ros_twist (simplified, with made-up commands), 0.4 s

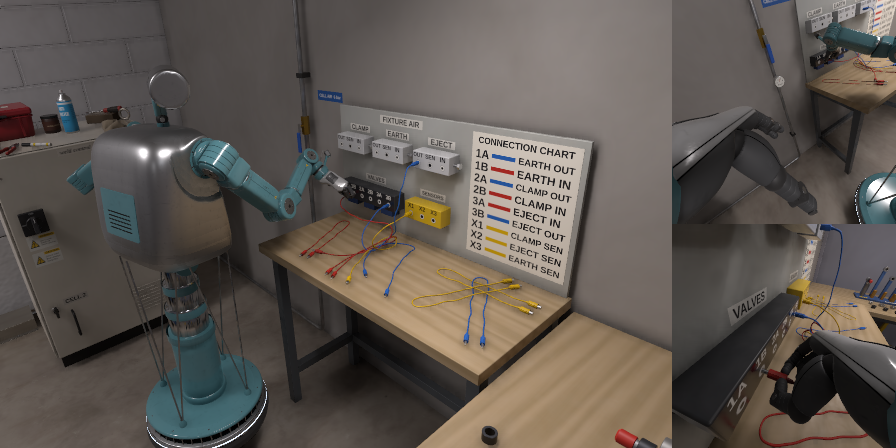R 610 -314 123, 53 -9 -84, -27 -96 -6, 1, tips 17 34 106, 19 56 108, 7 45 63. L 306 350 230, -17 -38 -91, -91 42 0, 96, tips 15 12 123, 21 -106 124, 4 -106 125. Base. Camera -813 -1308 790, 73 55 -41, 58 -81 -6

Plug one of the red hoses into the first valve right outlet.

right_twist: {linear: {x: 0.016, y: -0.005, z: 0.003}, angular: {x: 0.00, y: 0.00, z: 0.00}}
right_gripper: {position: 0.000}
right_thumb: {thumb_x: 0.000, thumb_y: 0.000, thumb_z: 0.000}
right_index: {index_x: 0.000, index_y: 0.000, index_z: 0.000}
right_middle: {middle_x: 0.000, middle_y: 0.000, middle_z: 0.000}
left_twist: {linear: {x: 0.000, y: 0.000, z: 0.000}, angular: {x: 0.00, y: 0.00, z: 0.00}}
left_gripper: {position: 0.096}
left_thumb: {thumb_x: 0.000, thumb_y: 0.000, thumb_z: 0.000}
left_index: {index_x: 0.000, index_y: 0.000, index_z: 0.000}
left_middle: {middle_x: 0.000, middle_y: 0.000, middle_z: 0.000}
cmd_vel: {linear: {x: 0.000, y: 0.000}, angular: {z: 0.000}}
